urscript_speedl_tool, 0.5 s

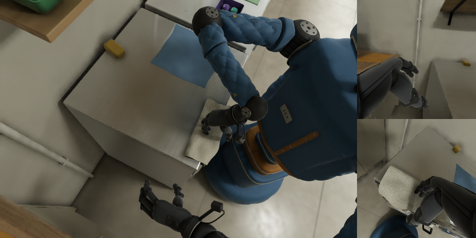R 212 734 259, 24 95 -20, -83 31 47, 62, tips 16 8 124, 27 86 125, 6 87 124, -16 86 121. L 12 681 65, -17 69 70, 97 22 1, 73, tips 17 -2 124, 28 -91 125, 6 -91 125, -17 -92 121. Camera 1618, 9 92 39, 100 -9 0

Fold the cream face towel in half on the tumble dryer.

speedl(in_tool([0.007, -0.007, 0.004, -0.03, 0.07, 0.22]), a=5) # right
rq_move(88) # right
set_thumb([0.000, 0.000, 0.000]) # right
set_index([0.000, 0.000, 0.000]) # right
set_middle([0.000, 0.001, 0.002]) # right
set_ring([0.000, 0.000, 0.000]) # right
speedl(in_tool([0.000, 0.000, 0.000, 0.00, 0.00, 0.00]), a=5) # left
rq_move(61) # left
set_thumb([0.000, 0.000, 0.000]) # left
set_index([0.000, 0.000, 0.000]) # left
set_middle([0.000, 0.000, 0.000]) # left
set_ring([0.000, 0.000, 0.000]) # left
